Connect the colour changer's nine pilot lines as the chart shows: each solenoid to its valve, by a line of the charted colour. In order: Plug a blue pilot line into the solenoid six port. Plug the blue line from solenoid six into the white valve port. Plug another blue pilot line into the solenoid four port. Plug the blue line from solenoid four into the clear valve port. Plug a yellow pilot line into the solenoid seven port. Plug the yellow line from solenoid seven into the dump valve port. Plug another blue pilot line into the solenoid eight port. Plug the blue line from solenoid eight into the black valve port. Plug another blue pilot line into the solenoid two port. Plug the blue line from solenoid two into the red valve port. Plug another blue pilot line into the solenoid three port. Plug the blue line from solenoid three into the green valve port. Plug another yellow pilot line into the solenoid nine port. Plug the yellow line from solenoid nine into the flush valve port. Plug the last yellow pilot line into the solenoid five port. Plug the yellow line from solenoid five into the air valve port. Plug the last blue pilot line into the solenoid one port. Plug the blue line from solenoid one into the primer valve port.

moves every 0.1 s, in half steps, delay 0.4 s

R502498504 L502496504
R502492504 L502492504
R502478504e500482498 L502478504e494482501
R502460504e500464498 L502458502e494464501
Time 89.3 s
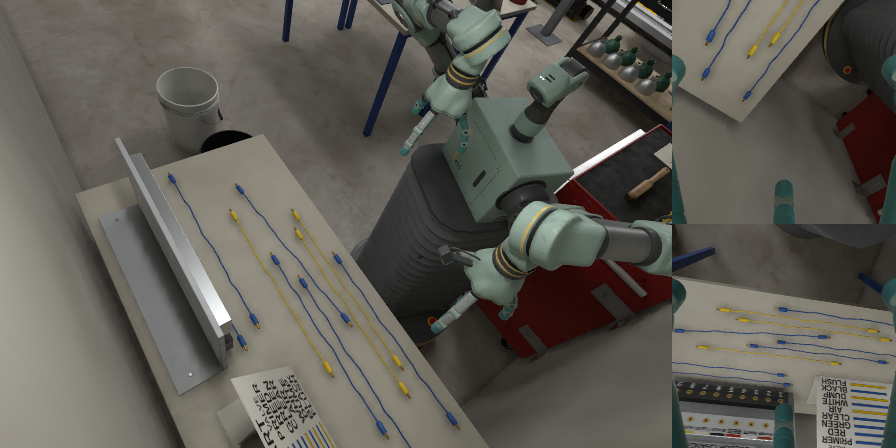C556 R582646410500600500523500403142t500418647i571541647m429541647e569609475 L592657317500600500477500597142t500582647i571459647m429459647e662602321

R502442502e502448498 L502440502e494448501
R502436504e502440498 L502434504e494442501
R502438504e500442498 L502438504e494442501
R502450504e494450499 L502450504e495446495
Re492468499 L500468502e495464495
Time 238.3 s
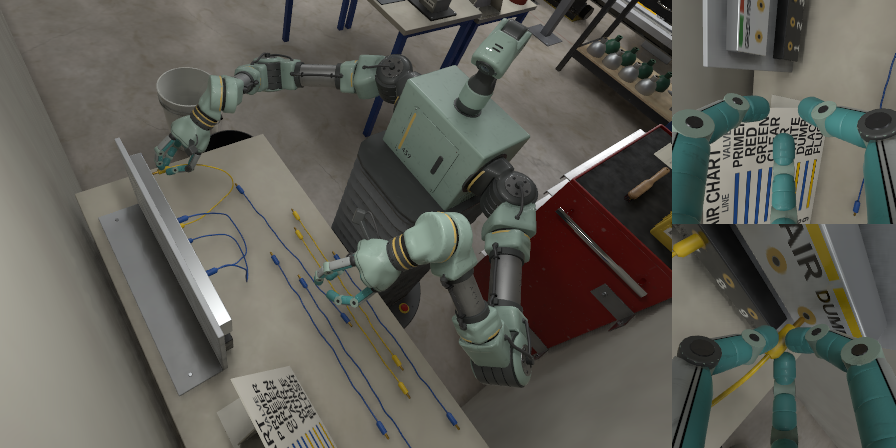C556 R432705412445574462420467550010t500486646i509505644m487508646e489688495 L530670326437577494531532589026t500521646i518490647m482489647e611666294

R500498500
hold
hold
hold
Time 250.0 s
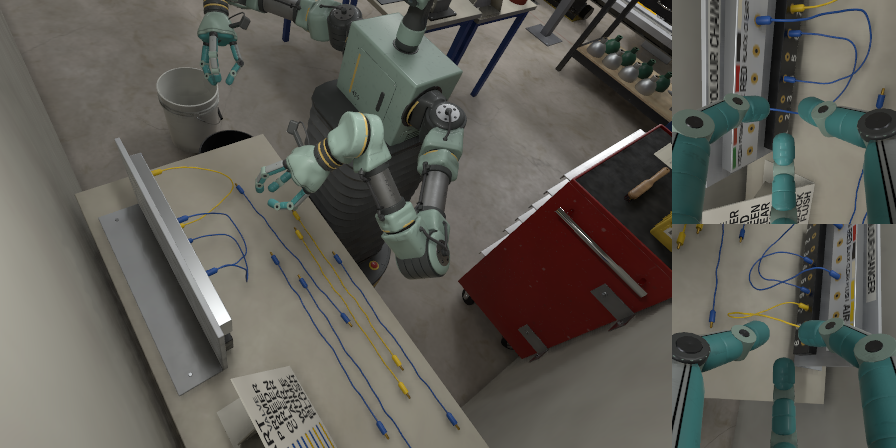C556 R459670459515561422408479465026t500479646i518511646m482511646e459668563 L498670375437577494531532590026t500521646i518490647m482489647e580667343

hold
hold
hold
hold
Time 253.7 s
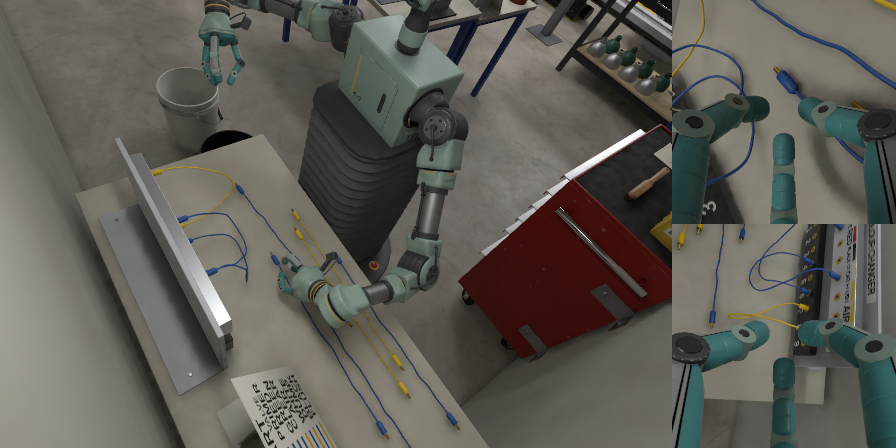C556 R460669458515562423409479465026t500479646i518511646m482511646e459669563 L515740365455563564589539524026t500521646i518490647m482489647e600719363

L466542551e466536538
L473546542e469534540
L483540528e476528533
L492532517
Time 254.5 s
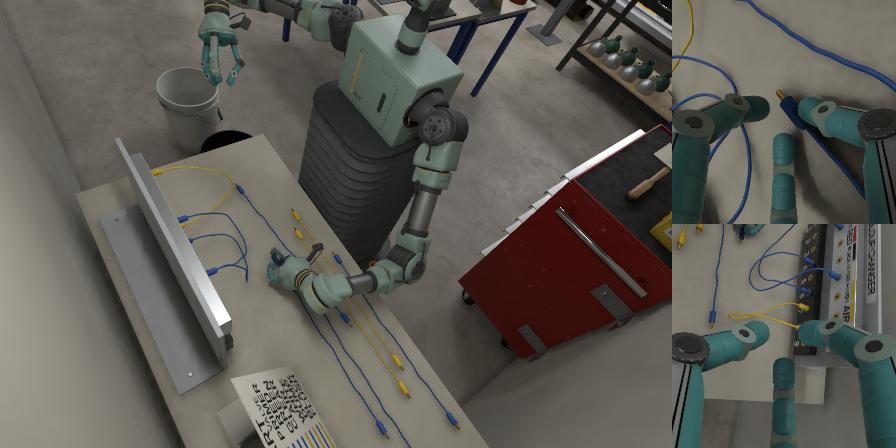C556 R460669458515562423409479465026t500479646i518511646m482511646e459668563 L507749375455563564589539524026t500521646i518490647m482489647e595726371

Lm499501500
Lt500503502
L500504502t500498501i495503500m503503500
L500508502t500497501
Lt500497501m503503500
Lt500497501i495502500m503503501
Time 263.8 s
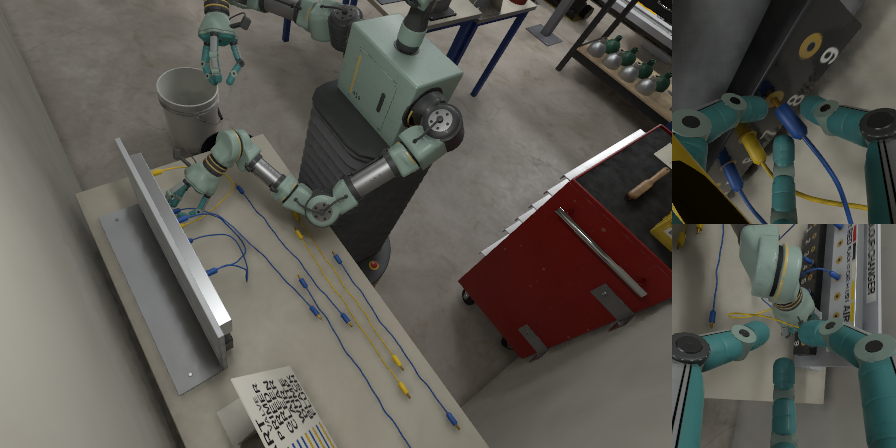C556 R460669458515562423409479465026t500479646i518511646m482511646e459668563 L437734400439564454473538589029t500523647i519489646m480488646e536714400

L511506505492504517500
L506500501
hold
hold
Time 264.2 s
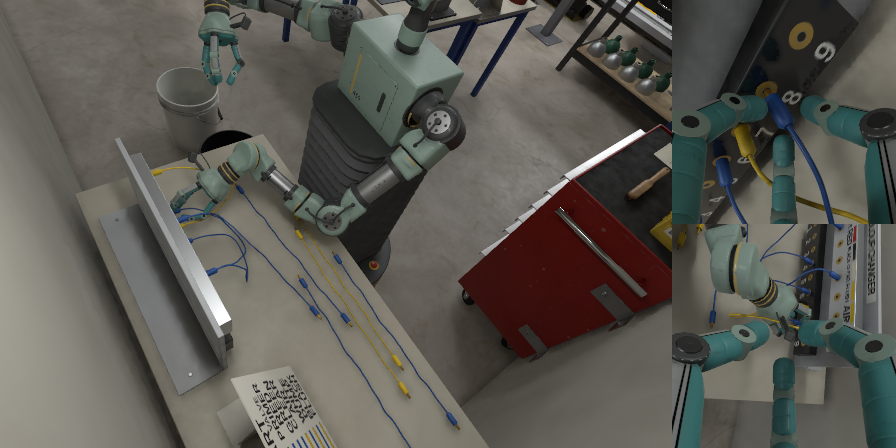C556 R460669458515562423409479465026t500479646i518511646m482511646e459668563 L439736401427546450468541585029t500523647i520488646m480488646e545723400

hold
L502496498t500494500i497502500m504502500
L503494496e499504506
Lt500494500i497502500m504502500
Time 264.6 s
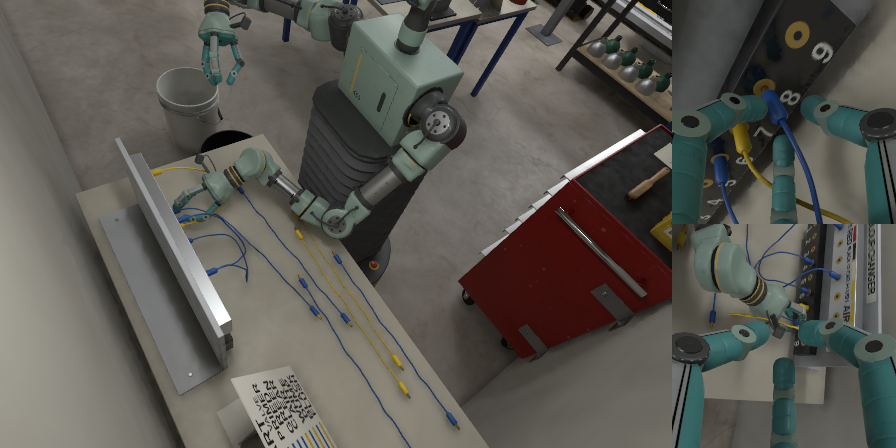C556 R460669458515562423409479465026t500479646i518511646m482511646e459668563 L440737402422539450466542585029t500523647i520488646m480488646e548726400

Lt500494500i496502500m504503500
Lt500494500i496502500m504503500
Lt500494500i496502500m504503500
L502494500t500494500i496502500m504502500
L502492500t500499499i501500500m505502500e497502510
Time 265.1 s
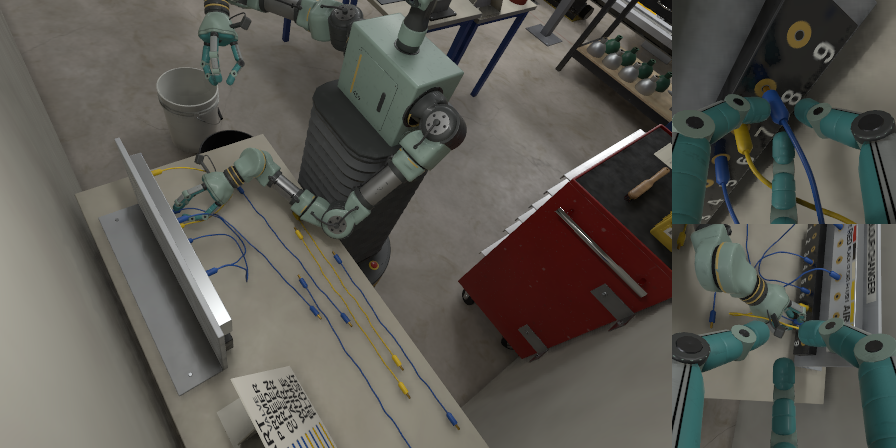C556 R460669458515562423409479465026t500479646i518511646m482511646e459668563 L440737401423539450466541585021t500517647i517490646m484490647e549727401

L500490498t500500499i501500500m505502500e495502511
L498488498m505503500
L498490496t500499499i499501499m501501499
L493494495t500493498i493505497m506504496
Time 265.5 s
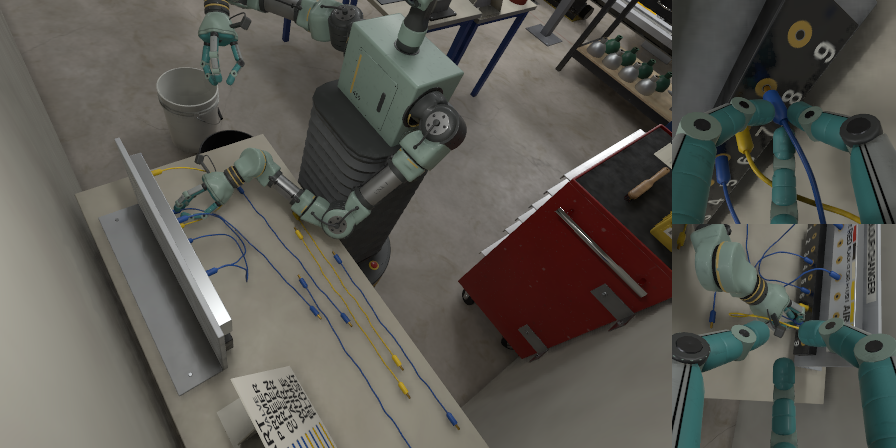C556 R460669458515562423409479465026t500479646i518511646m482511646e459668563 L440737401423539450466542585012t500511647i514491647m488493647e549727401

L491496491t500493497i492505496m507503495
L487498490
L486498488i494504497
L486498488m506504497
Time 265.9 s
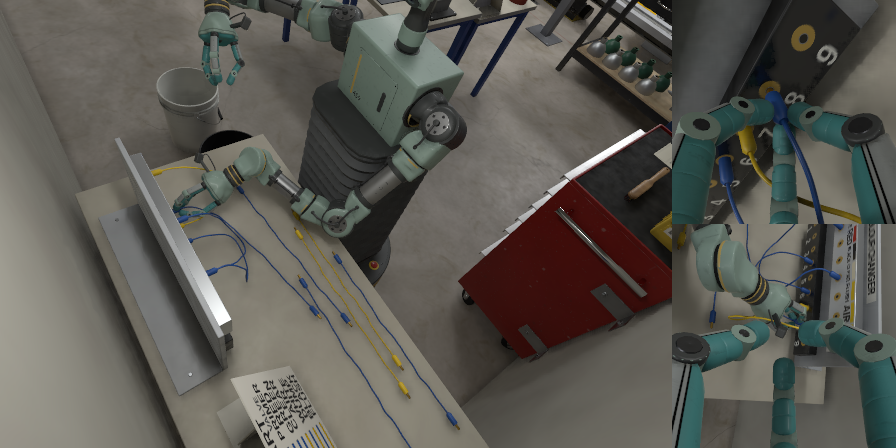C556 R460669458515562423409479465026t500479646i518511646m482511646e459669563 L440736401423539450466542585010t500512647i514491647m491495647e549728403

L486496486
L484494484
L484494484
hold
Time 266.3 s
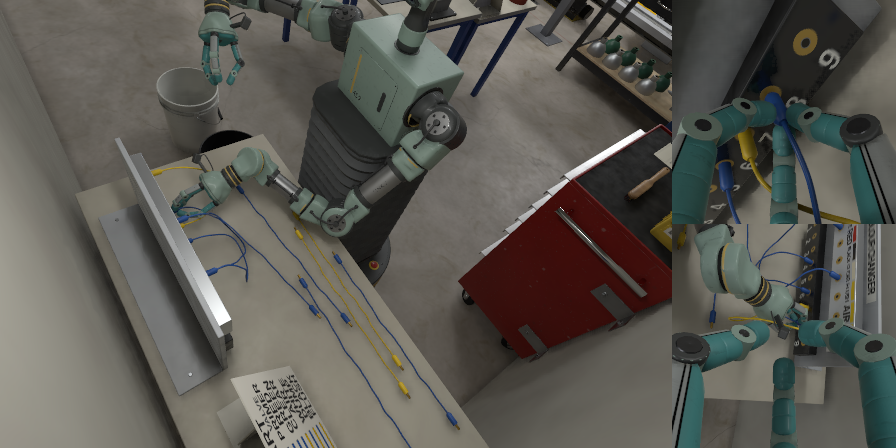C556 R460669458515562423409479465026t500479646i518511646m482511646e459669563 L439736401423539450467541585008t500511646i513492646m491495646e548727403

L497494492
L501494496
L504494498
L506494499
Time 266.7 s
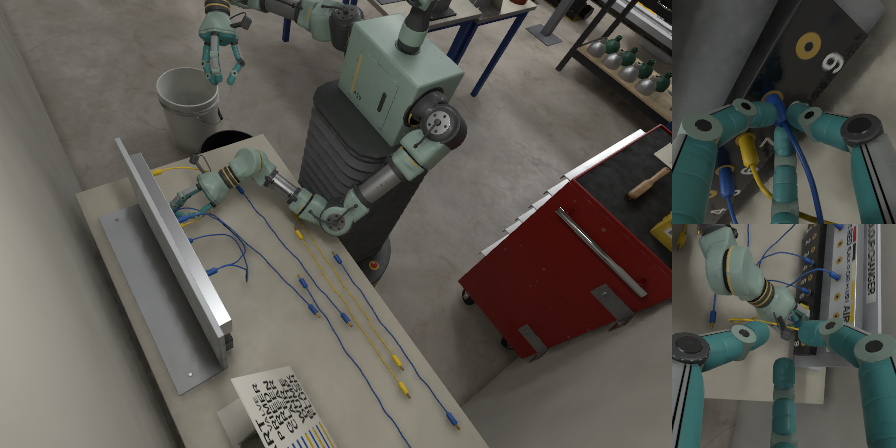C556 R460669458515561423409479465026t500479646i518511646m482511646e459669563 L437736400423539450467541585008t500511646i512492645m490496646e547726402

L506494499
hold
hold
hold
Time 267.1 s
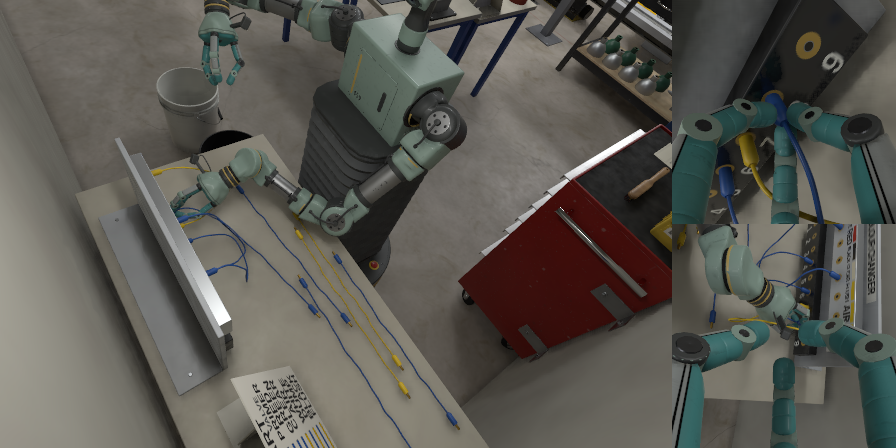C556 R460669458515562423409479465026t500479646i518511646m482511646e459669563 L438736400423539450467541585008t500511646i512492646m490496646e547726403

hold
Lt500495498i495503498m505502498
L504494500t500498499i498501499m502501499
L517488508t500501500i501500500m499500500
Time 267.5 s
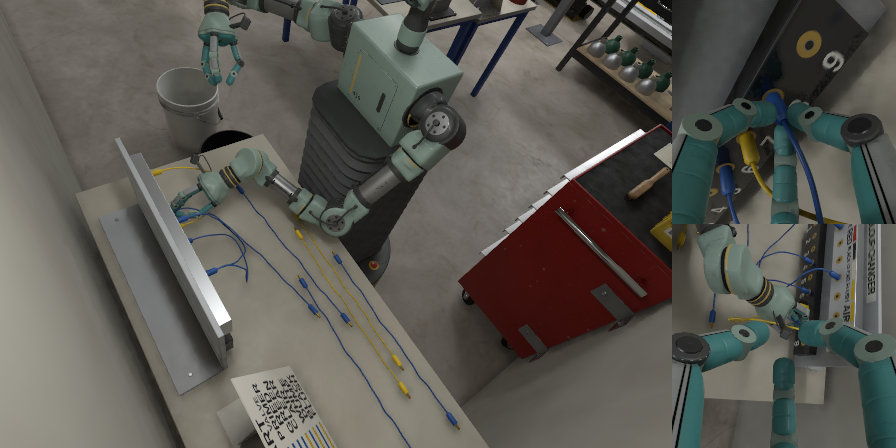C556 R460669458515562423409479465026t500479646i518511646m482511646e459669563 L438736400423539450467542585008t500511647i512492646m491496646e547727403

L535478520t500502500i502499500m498499500e511510505
L555458534t500503500i504498500m497498500e519518510
L567442540498502498500t500508500i507496500m492494500e522522513
L568428542493512493500i505497501e521516503
L561422537487524490500t500506500i502499501e514504484
L548426528480534486500i500500501e507490463
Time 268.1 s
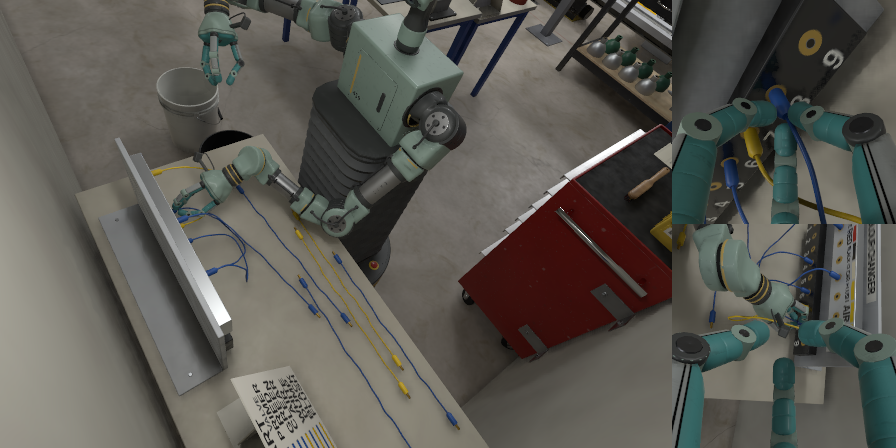C556 R460669458515562423409479465026t500479646i518511646m482511646e459668563 L440734401422539450466542585011t500513647i513492646m489496646e548728403

L536434518478540485500e505478447
L529438508478542485500e502468435
L526438499478542485500e503460425
L525434489480544488500e505450411
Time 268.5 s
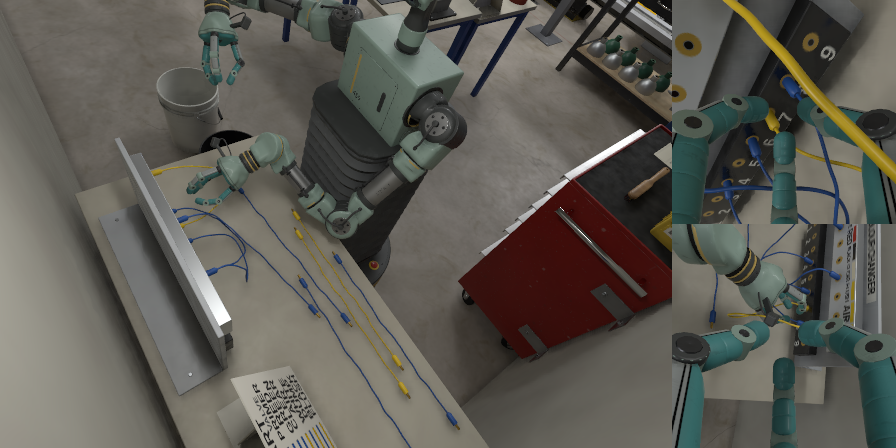C556 R460669458515561423409479465026t500479646i518511646m482511646e459668563 L450723408420540455474546585025t500520647i518489647m482490646e552730404

L525430477483546490500
L526426463489548491500
L526420448497548492500
L524418437509546493500
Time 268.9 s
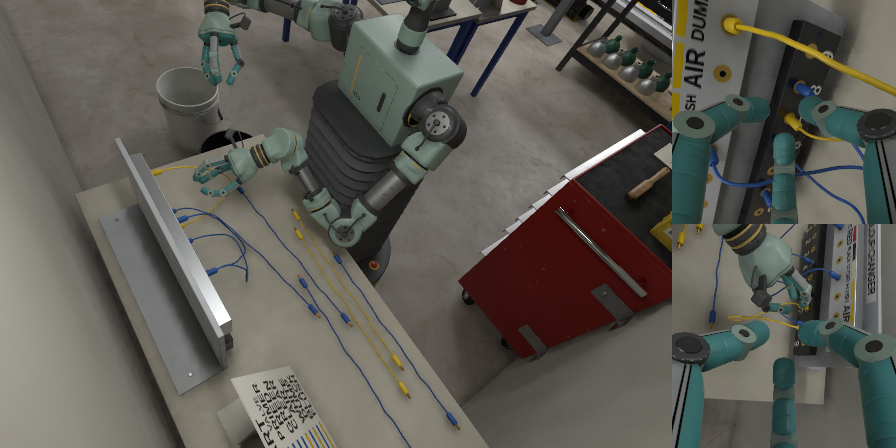C556 R460669458515562423409479465026t500479646i518511646m482511646e459668563 L455714410415542468498558582026t500521647i518489647m482490646e553727394

L524416431519544494500
L521420427531536492500
L517426425537530491500
L517432425541522489500
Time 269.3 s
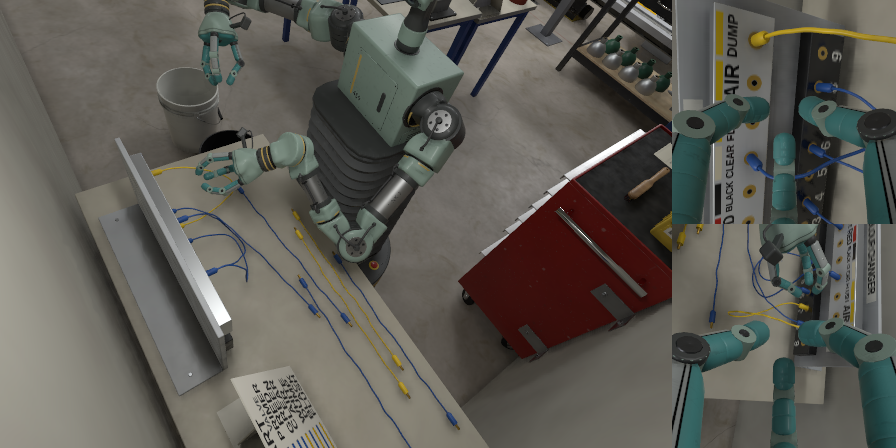C556 R460669458515562423409479465026t500479646i518511646m482511646e459669563 L458703404411545488521562576026t500521647i518489647m482490646e556717378

L515436426539518487500
L516442434531512490500
L513452442521508493500
L509468463
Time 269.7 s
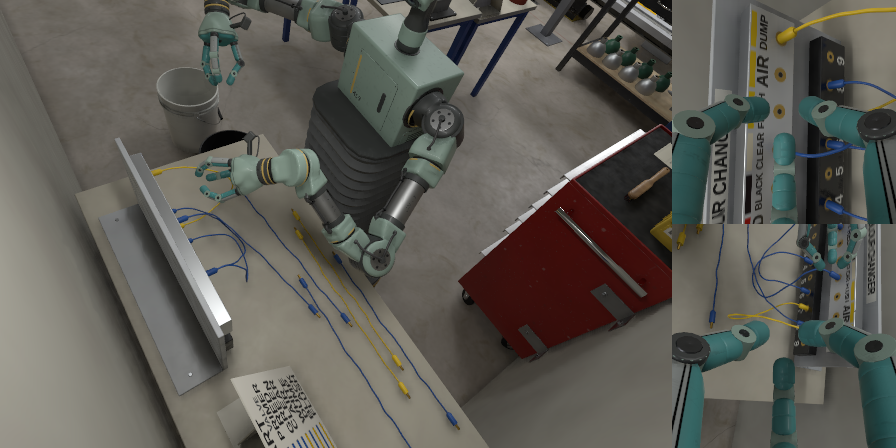C556 R460669458515562423409479465026t500479646i518511646m482511646e459668563 L461691394414549513539548578026t500521647i518489647m482490646e563702361

hold
hold
hold
hold
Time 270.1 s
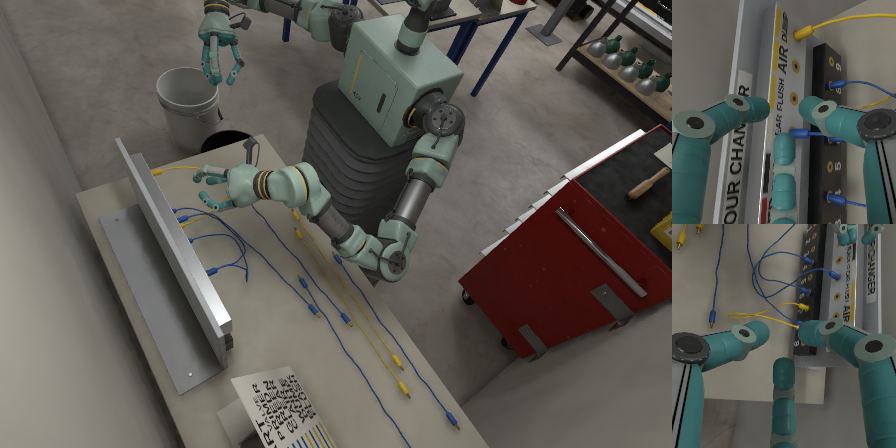C556 R460669458515562423409479465026t500479646i518511646m482511646e460668563 L462683384418550527546533582026t500521647i518489647m482490646e568693354

B500503500
B500510500
B500521500
B501533500
B501545500
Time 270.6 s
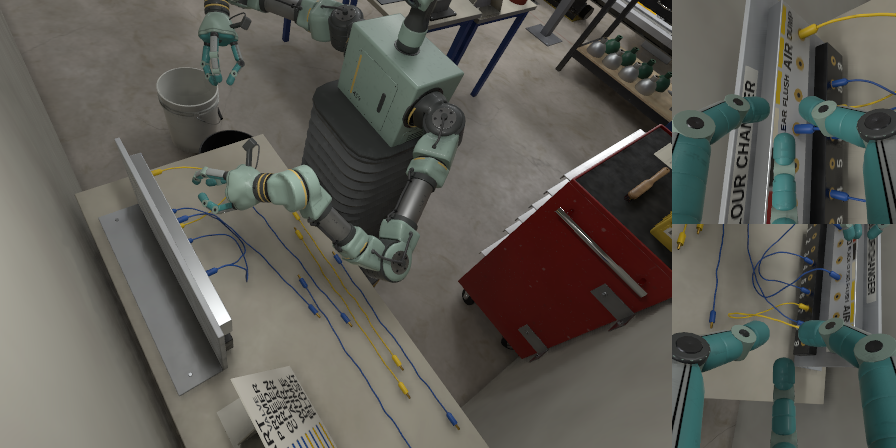C556 R460669458515562423409479465026t500479646i518511646m482511646e460668563 L463682382418550527547532582026t500521647i518489647m482490646e568691353

B501554499
B501561499
B501566500
B501569500
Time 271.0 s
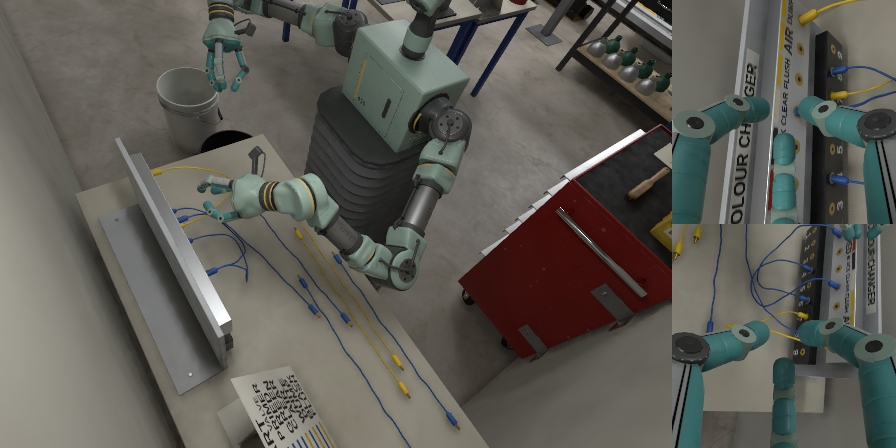C556 R465669450515561422409479466026t500479646i518511646m482511646e463668557 L468682375418550527547532582026t500521647i518489647m482490646e573691347

B501570499
B501569499
B501566500
B501561500
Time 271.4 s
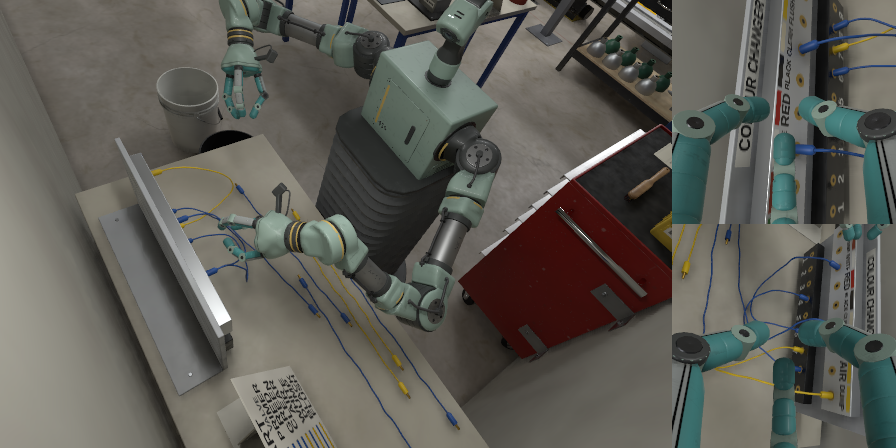C556 R479669428515562423409479465026t500479646i518511646m482511646e477668537 L482682353418550527547532582026t500521647i518489647m482490646e586691326

B501553500
B501544500
B500534500
B500523500
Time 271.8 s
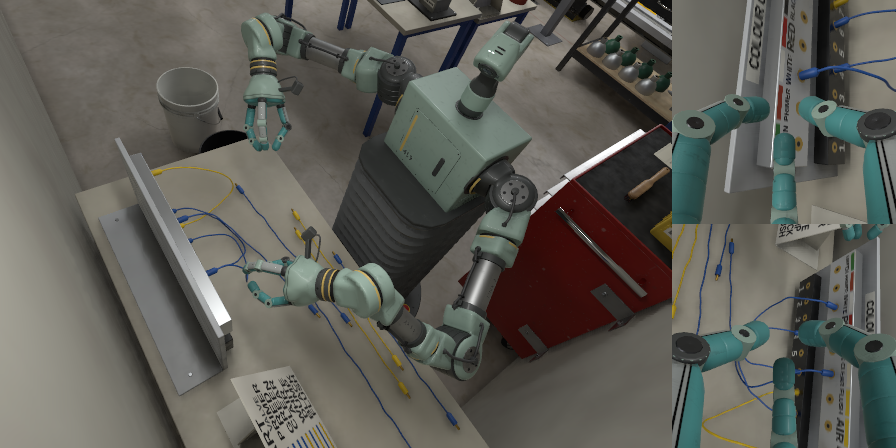C556 R495669405515562423408479466026t500479646i518511646m482511646e493669514 L497682329418550528547532582026t500521647i518489647m482490646e601691303

B500511500
hold
hold
hold
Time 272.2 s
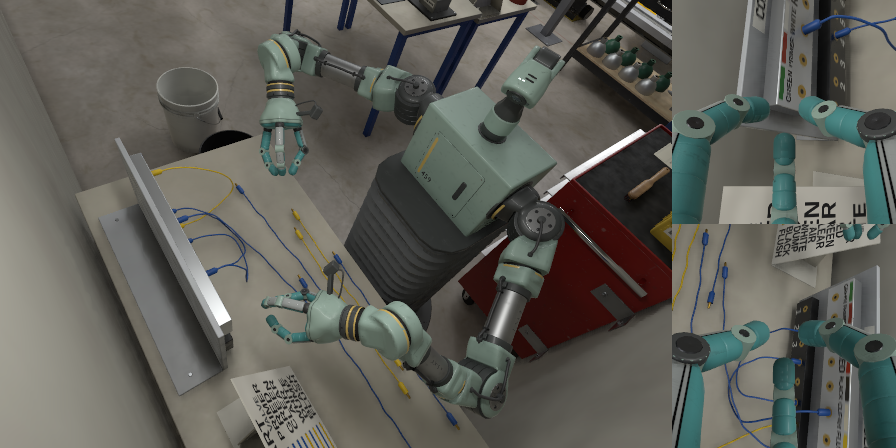C556 R504669390515562423408479466026t500479646i518511646m482511646e503668498 L507682315418550528547532582026t500521647i518489647m482490646e611691287

hold
hold
hold
hold
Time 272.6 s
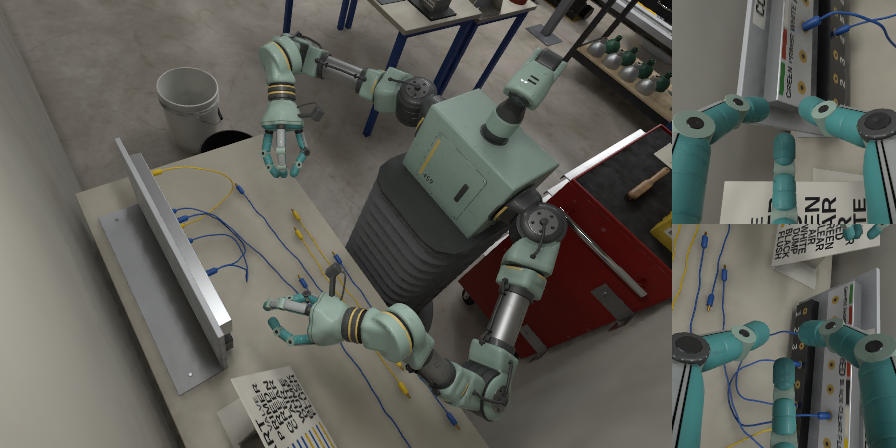C556 R504670390515561423408479466026t500479646i518511646m482511646e505669496 L507682315418550528547532582026t500521647i518489647m482490646e612691285

hold
R509510489
R517524472500498500500
R529546444500490502500
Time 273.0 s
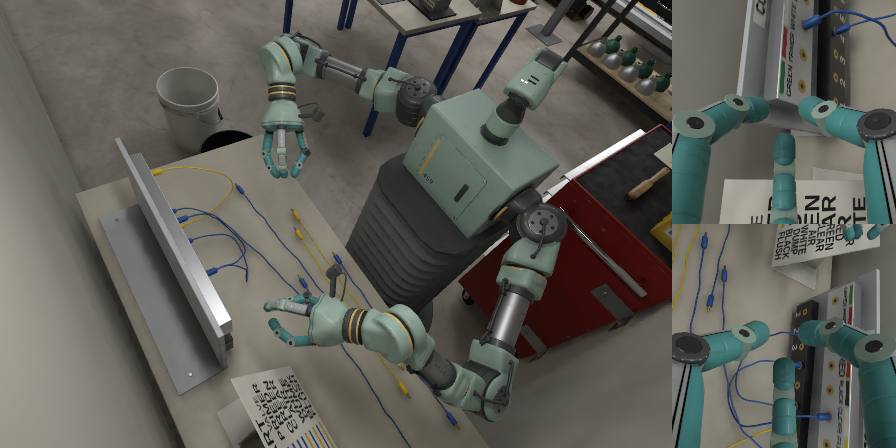C556 R505669390515562423408479466026t500479646i518511646m482511646e504668496 L507682314418550528547532582026t500521647i518489647m482490646e613691285

R539560425499482506500
R545574412499470508500
R549582407497460510500
R547586409496454513500
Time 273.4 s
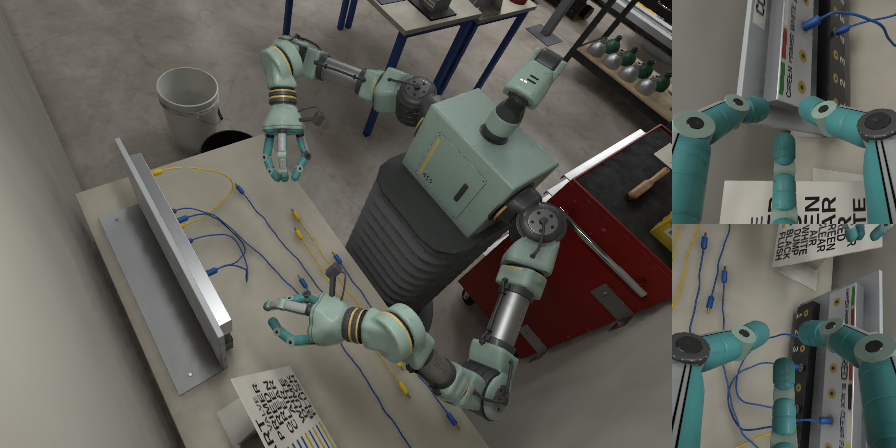C556 R506672388515562423409479465026t500479646i518511646m482511646e504669494 L507682314418550528547532582026t500521647i518489647m482490646e613691285

R546592414496452515500
R543600422496450515500e504584401
R540608431494450513500
R535618441494450513500
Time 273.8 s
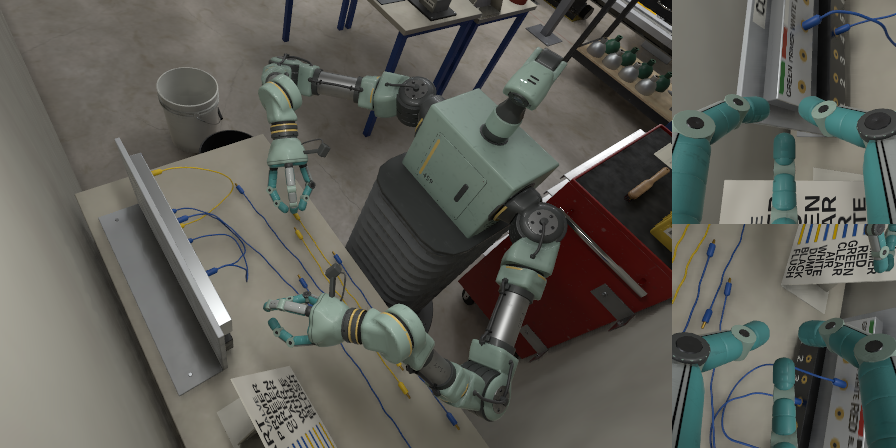C556 R512683374525562426416475451026t500479646i518511646m482511646e500677483 L507682314418550528547532582026t500521647i518489647m482490646e613691285

R530626452493452511500
R524632465493456511500
R521636475495464509500
R518634484495476507500e544578468
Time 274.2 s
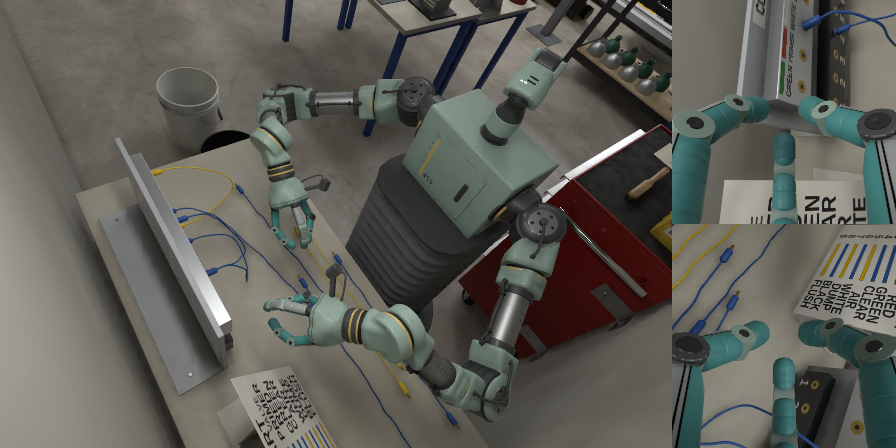C556 R519700362540562433435468431026t500479646i518511646m482511646e500690467 L507682314418550528547532582026t500521647i518489647m482490646e613691285

R515626488e546574478
R511604493e541562487
R508578497
R506546499
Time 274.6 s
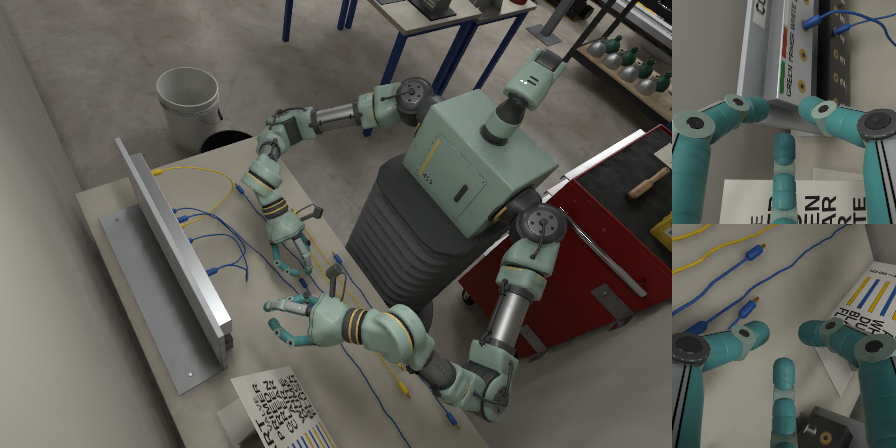C556 R523721356552563442455463419026t500479646i518511646m482511646e505702457 L507682314418550528547532582026t500521647i518489647m482490646e613691285

hold
hold
hold
hold
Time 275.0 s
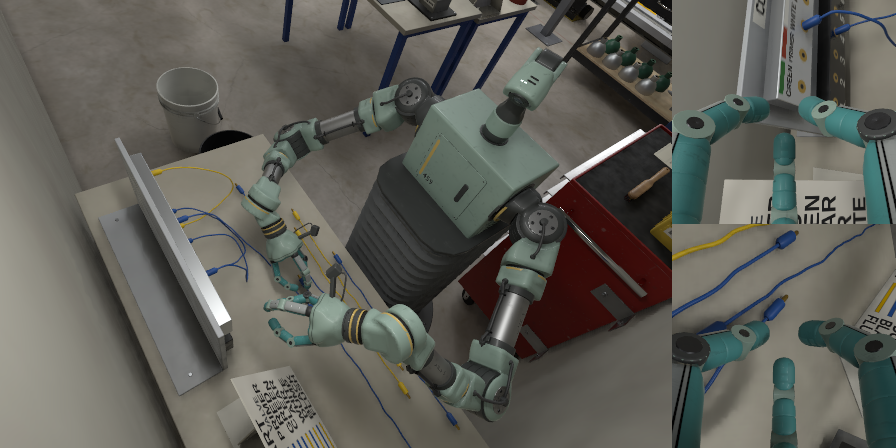C556 R525738354553562443458461418026t500479646i518511646m482511646e511713455 L507682314418550528547532582026t500521647i518489647m482490646e613691285

R510502487
R519508473
R533520458
R538532451
R537542455
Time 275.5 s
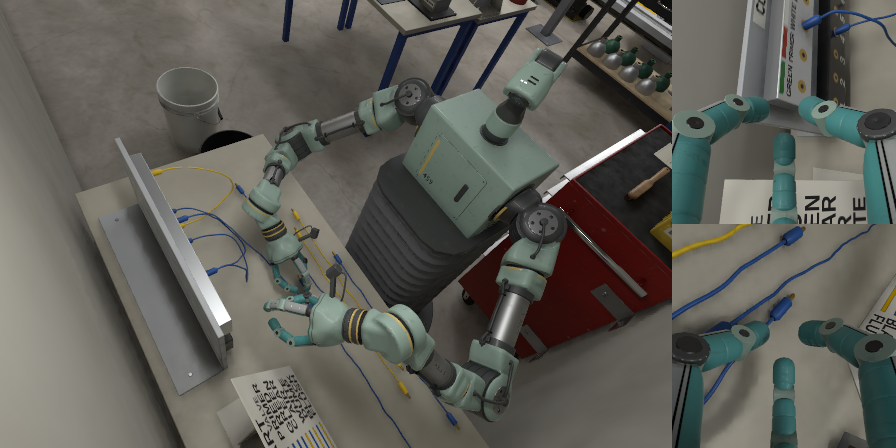C556 R525739354553563443458461418026t500479646i518511646m482511646e512714455 L507682314418550528547532582026t500521647i518489647m482490646e613691285

R530548466
R521542477
R512532486
R507520493
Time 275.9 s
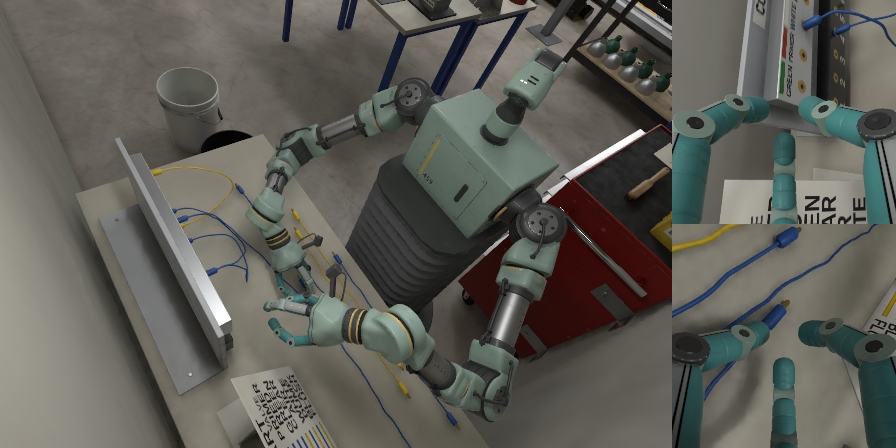C556 R528742349553563443458461418026t500479646i518511646m482511646e514716450 L507682314418550528547532582026t500521647i518489647m482490646e613691285

hold
R502504502t500499501
Rt500498501m500500501
Rt500497502
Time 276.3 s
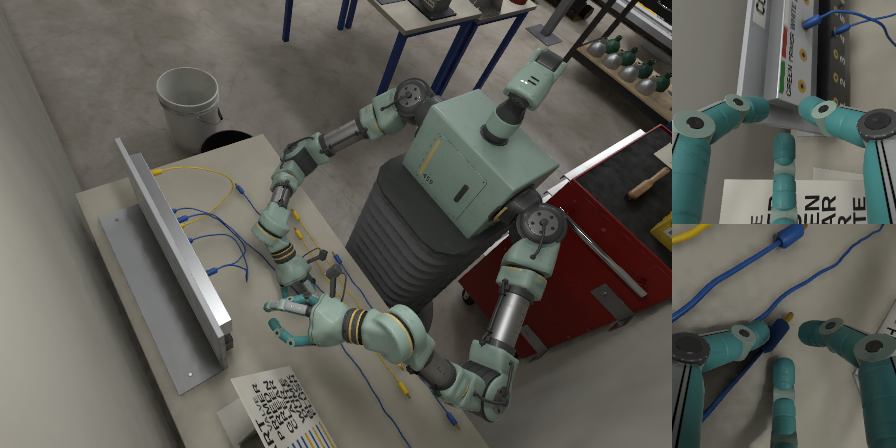C556 R532749344553563443458461418026t500479646i518511646m482511646e518720446 L507682314418550528547532582026t500521647i518489647m482490646e613691285

Rm499499501
R502504502t500502501i496498500m503497500
R504506503t500503501m504497500
R504508503t500503501i496497500m504497500
